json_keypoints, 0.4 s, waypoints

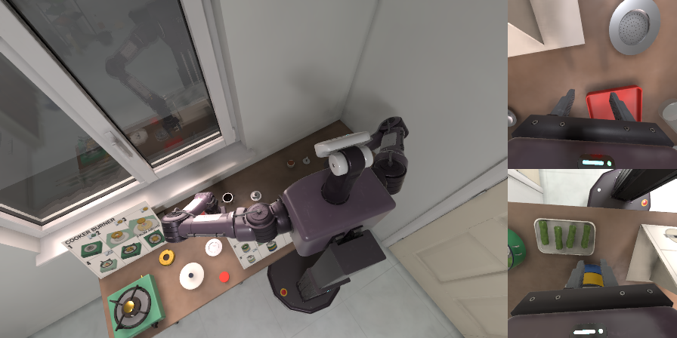R 228 -165 901, 0 0 -100, -31 95 0, 29. L 349 409 841, 0 0 -100, 9 100 0, 66. Base. Camera -168 274 2118, 51 -10 -85, -33 -94 -8
{"right": {"points": [227.8, -164.9, 1021.1, 235.3, -188.7, 901.1, 219.8, -141.7, 901.0]}, "left": {"points": [349.5, 409.7, 960.5, 353.1, 451.9, 840.3, 345.2, 366.6, 840.7]}, "base": [0.0, 0.0, 0.000]}

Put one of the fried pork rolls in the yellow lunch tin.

{"right": {"points": [200.6, -189.3, 975.7, 202.3, -213.3, 855.5, 197.9, -164.1, 855.8]}, "left": {"points": [349.4, 409.4, 960.6, 352.9, 451.6, 840.5, 345.0, 366.4, 840.8]}, "base": [-0.2, 0.0, 0.000]}
